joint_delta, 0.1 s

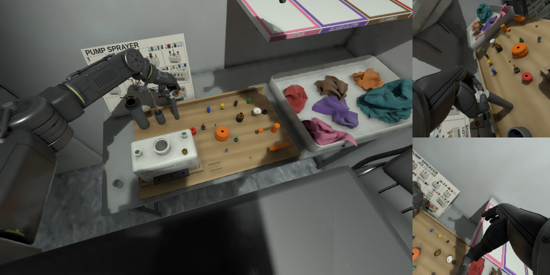R joints -17 133 33 104 109 -57 40, 517 -272 524, 0 0 -100, 100 0 0, 81, tips 13 -10 103, 18 89 104, 3 89 105, -11 90 102, -24 88 86. L joints 75 14 -89 54 108 -52 -51, 607 -7 173, 0 0 -100, -18 98 0, 1, tips 15 -28 91, 16 -46 92, 6 -37 62, -8 -34 56, -18 -33 50. Torso joints 850. Base. Head -15 61. Camera 117 -18 682, 46 -13 -88, -26 -97 0

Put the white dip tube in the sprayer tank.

L500499500498500500499499t500495497i500504498m500500497r500500498l501500499 B500500500
